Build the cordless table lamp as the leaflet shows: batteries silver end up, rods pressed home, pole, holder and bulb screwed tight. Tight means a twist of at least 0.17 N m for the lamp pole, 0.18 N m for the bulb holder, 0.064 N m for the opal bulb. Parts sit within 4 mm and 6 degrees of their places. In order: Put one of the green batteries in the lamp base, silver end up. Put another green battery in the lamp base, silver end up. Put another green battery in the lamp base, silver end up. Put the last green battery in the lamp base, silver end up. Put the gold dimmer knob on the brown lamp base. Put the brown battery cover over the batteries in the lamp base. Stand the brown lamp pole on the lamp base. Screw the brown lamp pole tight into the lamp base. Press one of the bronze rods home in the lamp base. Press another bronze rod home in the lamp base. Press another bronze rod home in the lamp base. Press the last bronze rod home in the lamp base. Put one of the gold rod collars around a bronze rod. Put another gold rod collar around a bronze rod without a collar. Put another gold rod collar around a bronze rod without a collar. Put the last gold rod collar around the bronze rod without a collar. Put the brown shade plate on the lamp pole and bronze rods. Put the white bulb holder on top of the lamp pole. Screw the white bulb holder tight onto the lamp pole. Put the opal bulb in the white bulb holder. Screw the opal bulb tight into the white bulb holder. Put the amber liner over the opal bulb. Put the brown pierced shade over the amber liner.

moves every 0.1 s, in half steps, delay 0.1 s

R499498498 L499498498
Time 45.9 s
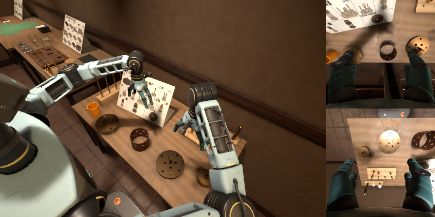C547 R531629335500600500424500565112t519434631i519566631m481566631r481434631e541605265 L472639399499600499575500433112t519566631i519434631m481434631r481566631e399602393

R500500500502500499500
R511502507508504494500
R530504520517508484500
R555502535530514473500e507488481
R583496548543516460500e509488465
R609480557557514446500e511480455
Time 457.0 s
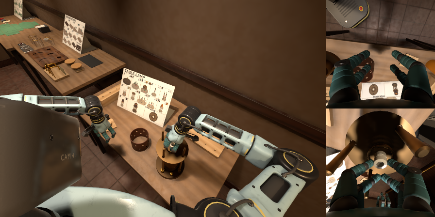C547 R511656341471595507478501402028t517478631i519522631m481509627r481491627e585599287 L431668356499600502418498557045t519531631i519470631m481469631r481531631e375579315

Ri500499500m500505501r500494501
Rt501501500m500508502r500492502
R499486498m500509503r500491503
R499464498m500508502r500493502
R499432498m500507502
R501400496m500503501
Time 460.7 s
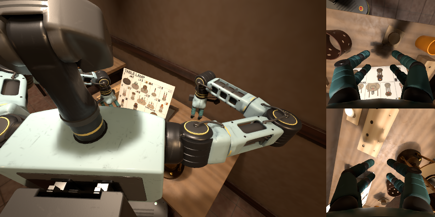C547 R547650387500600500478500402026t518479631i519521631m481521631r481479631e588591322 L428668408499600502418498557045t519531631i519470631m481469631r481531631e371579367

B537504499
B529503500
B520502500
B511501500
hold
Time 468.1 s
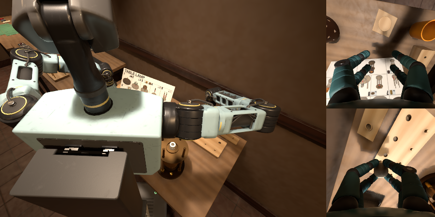C547 R569684400500600500483500402006t519490630i519512630m481515631r481487630e587597333 L427668422499600502418498557045t519531631i519470631m481469631r481531631e370579381

hold
hold
Rr500505498
hold
hold
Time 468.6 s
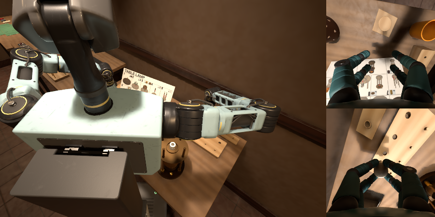C547 R569684400499600500483500402007t519489630i519512630m481515631r481487631e587597333 L427668422499600502418497557045t519531631i519470631m481469631r481531631e370579381

B498501494
B495502482
B491503469
B487504457
B484505446
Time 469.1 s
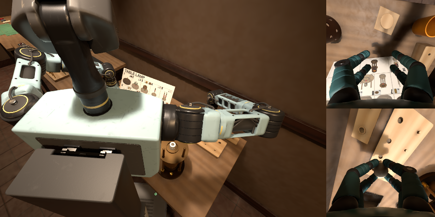C547 R573684390499600500477500403007t519489630i519512630m481515631r481487631e588597319 L433668421499600502422498562045t519531631i519470631m481469631r481531631e375579385

B481506437
B479507430
B478508425
B477509422
B477509422
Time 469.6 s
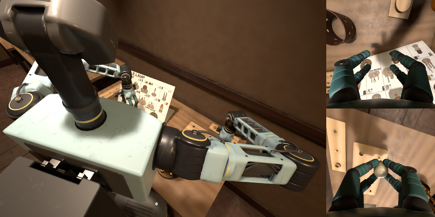C547 R586684354499600500456500410007t519489630i519512630m481515631r481487631e585597285 L457668415499600503438497578045t519531631i519470631m481469631r481531631e390579392

B478509424
B479508428
B481507434
B483506442
B486505452
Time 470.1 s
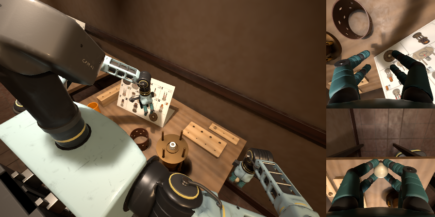C547 R590684307499600500433500426007t519489630i519512631m481515631r481487631e571597241 L482668401500600503461497592045t519531631i519470631m481469631r481531631e412579397

R498498501 B489503464
B493502477
B497501490
hold
hold
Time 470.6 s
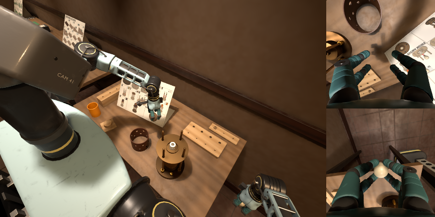C547 R588684287499600500425500434007t519489630i519512631m481515631r481487631e561597224 L491667393500600503472497596045t519531631i519470631m481469631r481531631e422579397

R489488512500482500500 B500500500
R478476523500458500500
R464460542500428500500
R454450558500404500500
R449444570500390500500t500503499i500495498m500495498r500506498
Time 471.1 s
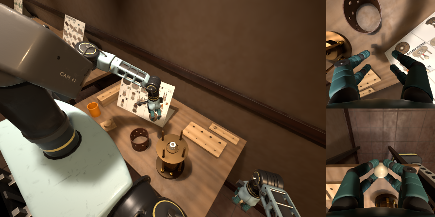C547 R585680292499600500446500416007t519489630i519512631m481515631r481487631e562597226 L491667393501600503472497596045t519531631i519470631m481469631r481531631e422579397

R446442575500384500500i500494498m500494498r500507498
R448442575500382500500r500507497
R448442575500382500500
R447442577500382500500r500507497
R446444575500382500500e515502564
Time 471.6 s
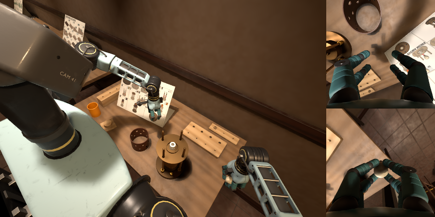C547 R575668308500600499529500404006t519490630i519512630m481515631r481487631e565599235 L491668393500600503472497596045t519531631i519470631m481469631r481531631e422579397

R443446570500380500500e513496561
R440444563500380500500
R436442556502382500500
R434440549500382500500
R427442541500382500500
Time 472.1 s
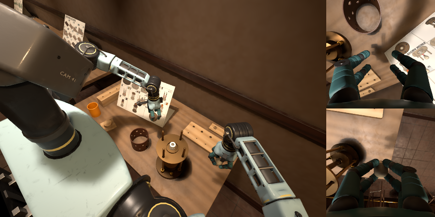C547 R565657321500600499589499455006t519490630i519512630m481514631r481487631e567598246 L491668393500600503472497596045t519531631i519470631m481469631r481531631e422579397

R421442535500382500500
R416442528500382502500
R414442523500382502500
R411442518500380502500
R409442516500380500500
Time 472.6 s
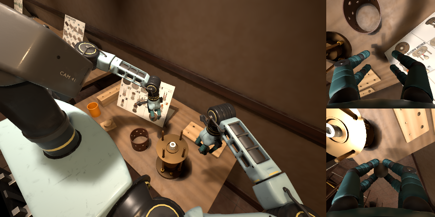C547 R547644330501600500588499548006t519490630i519512630m481514631r481487631e568596259 L491668393501600503472498596045t519531631i519470631m481469631r481531631e422579397

R409444516500382500500
R411446518500382500500
R412446521500382502500
R413448519500384502500e482470570
R417464516500392502500e482460561
